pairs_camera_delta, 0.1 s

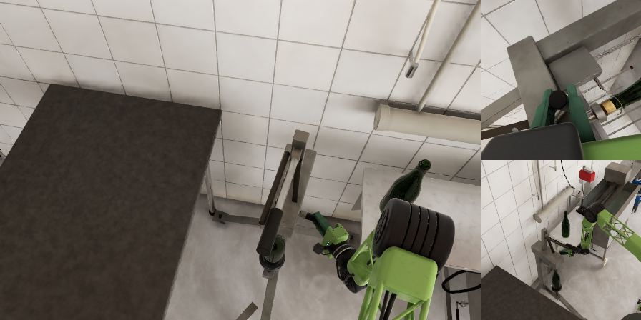R 251 187 1347, -44 -65 62, -9 72 69, 19. Base. Camera 1342, 0 -53 -85

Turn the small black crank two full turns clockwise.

position x=-5 y=+7 z=-2 rotation rx=+0.3 ry=-0.1 rz=+0.0 grip=-9 | base forward=+0 left=+0 turn_left=+0.0
